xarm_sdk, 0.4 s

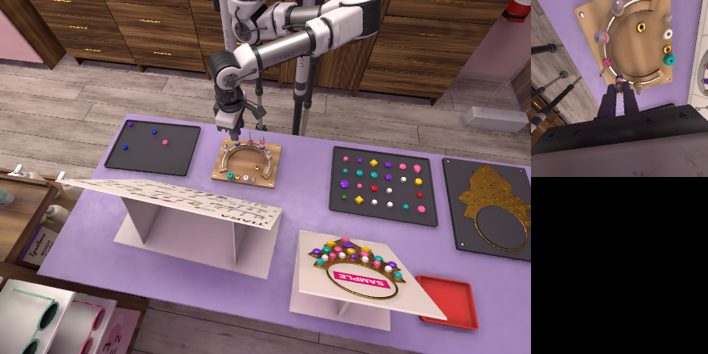R 592 86 83, 0 -1 -100, 100 9 0, 13. Base. Camera 1027 354 714, -46 -19 -87, -35 93 -1
arm.set_servo_cartesian([592.0, 86.5, 82.9, 179.9, 0.4, 95.4])
arm.set_gripper_position(102)
base.move(0.0, 0.0, 0.0)

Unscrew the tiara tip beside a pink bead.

arm.set_servo_cartesian([592.6, 87.4, 82.9, 180.2, 0.1, 112.8])
arm.set_gripper_position(221)
